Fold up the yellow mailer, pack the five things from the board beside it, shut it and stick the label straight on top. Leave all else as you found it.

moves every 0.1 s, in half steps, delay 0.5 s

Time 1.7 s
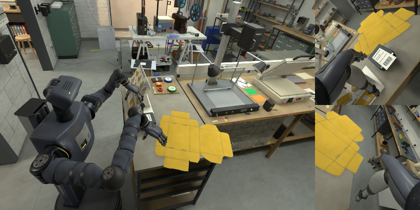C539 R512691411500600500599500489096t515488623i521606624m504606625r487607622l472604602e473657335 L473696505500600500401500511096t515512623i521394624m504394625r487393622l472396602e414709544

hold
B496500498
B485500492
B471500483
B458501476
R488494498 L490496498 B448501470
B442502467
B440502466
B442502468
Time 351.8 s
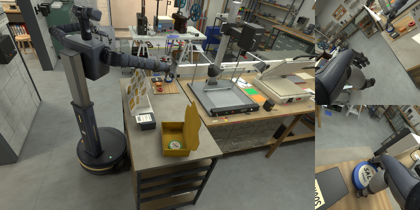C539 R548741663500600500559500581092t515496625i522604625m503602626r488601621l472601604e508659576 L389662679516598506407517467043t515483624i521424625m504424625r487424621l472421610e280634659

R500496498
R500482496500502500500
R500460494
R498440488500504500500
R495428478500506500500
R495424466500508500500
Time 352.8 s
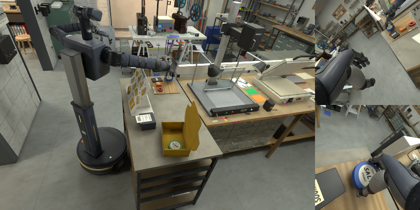C539 R548732661500600500561500579091t516497625i522603625m503602626r487597621l472598606e513652569 L389662679516599506407517467043t515483624i521424625m504424625r487424621l472421610e280634659

R490464424498512500500
R490474418498512500500
R492480416500510502500
R494486414500510502500t500547498r501495501
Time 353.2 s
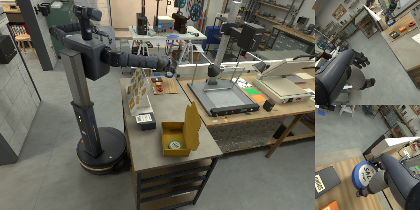C539 R547717651501600500567499574091t516497625i522603625m503602626r487597622l472598606e517644555 L389662679516599505407517467043t515483624i521424625m504424625r487424621l472421610e280634659

R496490412498510502500
R494492410498510500500
R494492408500510500500
R494492410500510500500
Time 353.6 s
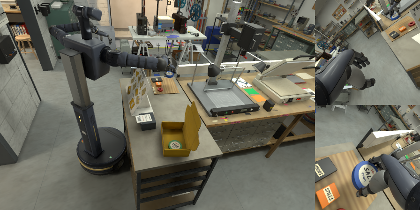C539 R545710635501600500573499568090t516497625i522603625m503602626r487597622l472598606e518640538 L389662679516599505407517467043t515483624i521424625m504424625r487424621l472421610e280634659

R494494410500512500500
R494496410500512502500
R492494410498510502500e462492425
R492494410498510500500
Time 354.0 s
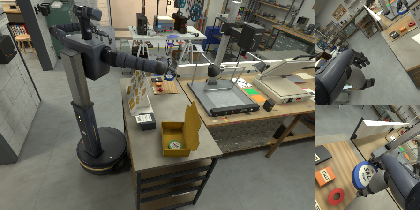C539 R544708613500600500579500561091t515497625i522603625m503602626r487597622l472598606e515638520 L389662679516599505407517467043t515483624i521424625m504424625r487424621l472421610e280634659

R494494410500510500500e452492427 Le500504502
R496494412500510500500
R496494412500510500500
R496496410498512502500t500546498m502483500r502494500e445490437
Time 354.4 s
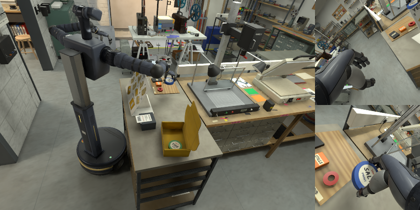C539 R543707593500600500584500555090t515497625i522603625m503602626r487597622l472598606e508636503 L389662679516599506407517467043t515483624i521424625m504424625r487424621l472421610e280634659

R496496410498512502500
R496496410500512500500
R496498406500512500500
R498498406500514500500
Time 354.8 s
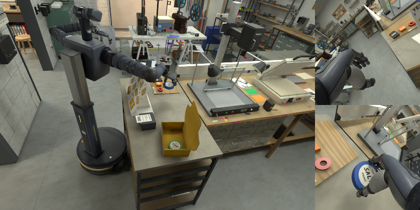C539 R542706576501600500587499549090t515497625i522603625m503602626r487597622l472598606e497633488 L389662679516599506407517467043t515483624i521424625m504424625r487424621l472421610e280635659

R500502408500514500500e439488463
R502506410498514500500
R502508410498516500500
R500506410500516500500
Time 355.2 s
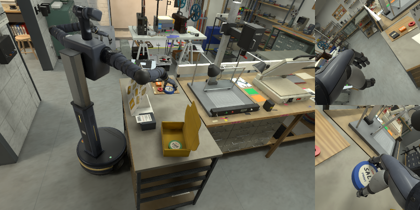C539 R542706557500600500591500541090t515497625i522603625m504602626r488597622l472598606e484630476 L389662679516599506407517467043t515483624i521424625m504424625r487424621l472421610e280634659

R500504412500516500500e450488479
R500504412500516500500
R502506412500516500500
R504508410500514500500
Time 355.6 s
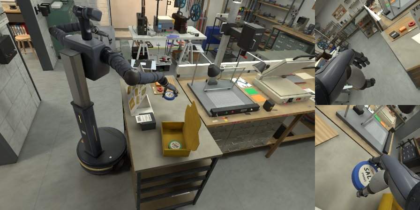C539 R542707537500600500595500531090t515497625i522603625m504602626r488597622l472598606e471627469 L389662679516599506407517467043t515483624i521424625m504424625r487424621l472421610e280634659

R508506410500512500500
R510506408498510500500e482480498
R512508408498510500500i496471503m502482500r501493501
R514508410500508500500
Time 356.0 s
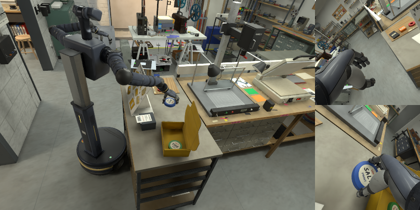C539 R542708515500600500598500518090t515497625i522603625m504601626r488597622l472598606e461624466 L389662679516599506407517467043t515483624i521424625m504424625r487424621l472421610e280634659

R514510412500506500500
R514514414e520482512
R514518422498504498500
R514522434
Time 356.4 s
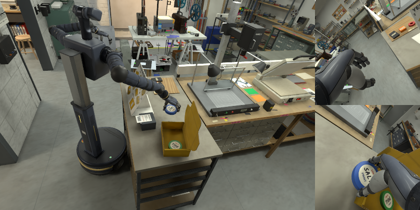C539 R544710497500600500599500510090t515497625i522603625m504601626r488597622l472598606e458619465 L389662679516599506407517467043t515483624i521424625m504424625r487424621l472421610e280634659

R511524446500502500500
R507522460
R505514478
R502504492
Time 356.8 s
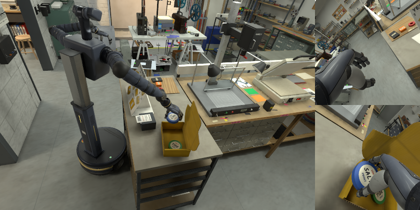C539 R547713478500600500600500507090t515497625i521602625m504601626r487596622l472598606e461617467 L389662679516599506407517467043t515483624i521424625m504424625r487424621l472421610e280634659

hold
hold
hold
hold
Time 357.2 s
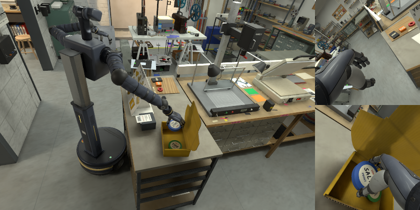C539 R549719468500600500600500505090t515497625i521602625m504601626r487596622l472598606e458628464 L389662679516599506407517467043t515483624i521424625m504424625r487424621l472421610e280634659

R502506500
R502514502
R500522502
R498528502
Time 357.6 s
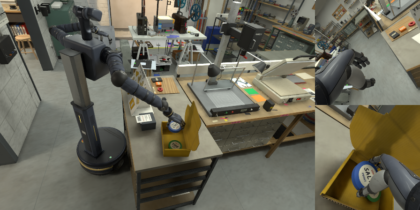C539 R549719468500600500600500505090t515497625i521602625m504601626r487596622l472598606e458628464 L389662679516599506407517467043t515483624i521424625m504424625r487424621l472421610e280634659

R500532502
R500534500t500545498i497473503m501482500r502495500
R500536500
R500536500
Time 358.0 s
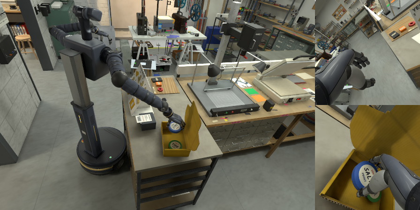C539 R550721468500600500600500505090t515497625i521602625m504601626r487596622l472598606e459629464 L389662679516599506407517467043t515483624i521424625m504424625r487424621l472421610e280634659

R502536500
R502536500
R500534500
R500530500
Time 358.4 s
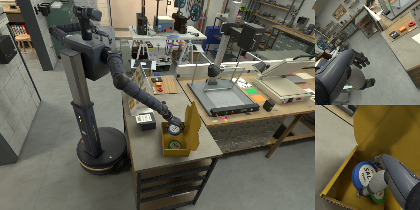C539 R550729468500600500600500505090t515497625i521602625m503601626r488596622l472598606e462634465 L389662679516599506407517467043t515483624i521424625m504424625r487424621l472421610e280634659

R500524500
R498516500
R498508500
hold
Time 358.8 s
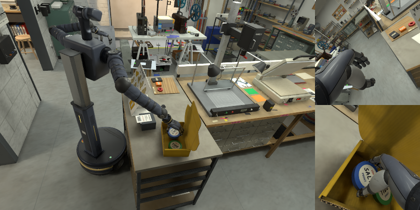C539 R550737468500600500600500505090t515497625i521602625m503601626r488596622l472598606e463641466 L389662679516599506407517467043t515483624i521424625m504424625r487424621l472421610e280634659

Rr502494501
hold
R500502500t499537500i498478503m502487500
Rt499535500i498481503
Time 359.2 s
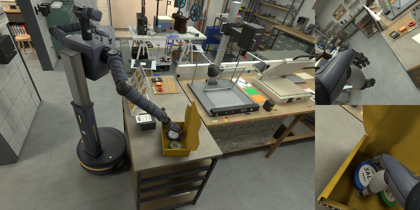C539 R550742468500600500600500505090t515496625i521602625m503601626r488596622l472598606e464644466 L389662679516599506407517467043t515483624i521424625m504424625r487424621l472421610e280634659

Rt499521502i499491502m502491500r501497501
Rt500505501i499499500m501498500r501501500l500502499
Rt500493499i500502500m501504500r500506500l500505498
Rt500493498m501505499r500510499l500506497
Rr500507499l500505497
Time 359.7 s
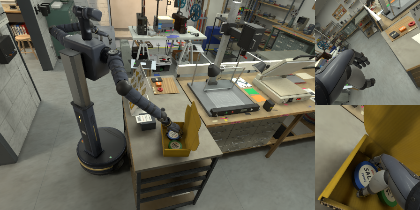C539 R550742468500600499600500505090t515496625i521601625m503601626r488596622l472598606e464644466 L389662679516599506407517467043t515483624i521424625m504424625r487424621l472421610e280634659

Rt501497500i499501500r500504500l500503498
hold
hold
R498484500
R498466500
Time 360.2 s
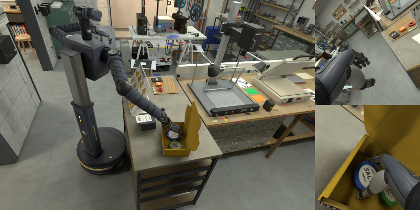C539 R550742468500600499600500505096t515490623i522605624m504605625r488605622l472602603e464645466 L389662679516599506407517467043t515483624i521424625m504424625r487424621l472421610e280634659

R496448500
R496436502
R496426504e486438496
R496420508i500501500m500499501r500499500l499502499
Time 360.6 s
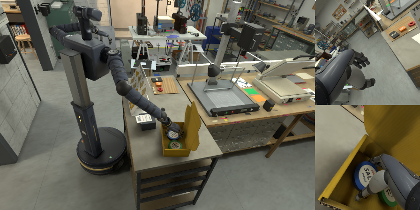C539 R550741468500600500600500505096t516488623i521606624m504607625r488607622l473602604e464643466 L389662679516599506407517467043t515483624i521424625m504424625r487424621l472421610e280634659

R493428522
R489440540t499501500i500499500m500498500r500498500
R485452558e519412526
R480462572t500502501m500498500l500499500e510434520
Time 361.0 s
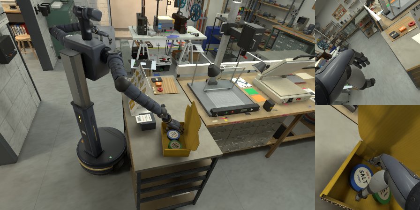C539 R549730468500600499600500505096t516488623i521604625m504607625r488607622l473602604e462632465 L389662679516599506407517467043t515483624i521424625m504424625r487424621l472421610e280634659

R482474582502498502500
R488482582502496500500t500502501i500499501m500498500r500498500l500499501
R490488582502496500500
R492488580502494500500i500498501m500498500
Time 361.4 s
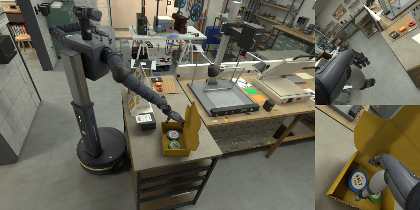C539 R547715474500600499600500505096t515489623i521604625m504605625r488605622l472604603e462614468 L389662679516599506407517467043t515483624i521424625m504424625r487424621l472421610e280634659

R494492584500492500500t500501500
R496496586500490500500r500499500l500499500
R496496588500488500500t500506501i500497501m500499500
R496494586500484500500t500501500i500499500r500498500l500501500
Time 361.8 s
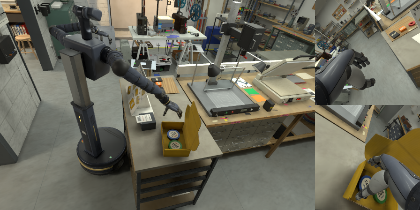C539 R544710491500600500600500507096t515491624i521603625m504603625r488603622l472601604e459616466 L389662679516599506407517467043t515483624i521424625m504424625r487424621l472421610e280634659

R496496586500484500500t500505501m500499500l500500501
R496496586500484500500t500509501i500499500m500497500e536520511
R496496588500484500500t499500500i501503499m499500500l500498501
R498494588502484500500t500504500i500503499m500498500r500499500
